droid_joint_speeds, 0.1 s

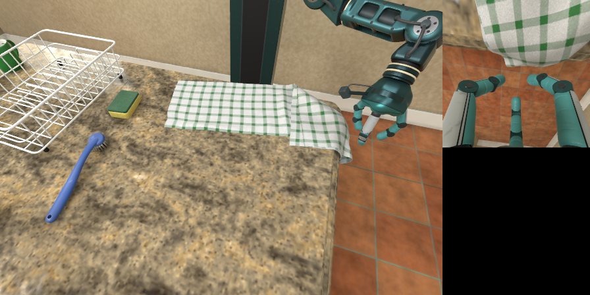R joints -55 57 36 -40 -81 -97, 482 455 26, 6 7 -100, -92 40 -3, 46, tips 0 -31 153, 27 16 152, -27 16 152. Torso joints 712. Camera 988 247 498, -57 -24 -79, -34 94 -4

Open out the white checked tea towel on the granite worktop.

[0.08, -0.25, 1.04, 0.11, -0.47, -0.73, 0.69, 0.000, 0.000, 0.000, 0.000, 0.000, 0.000, 0.000, 0.000, 0.000, 0.000]
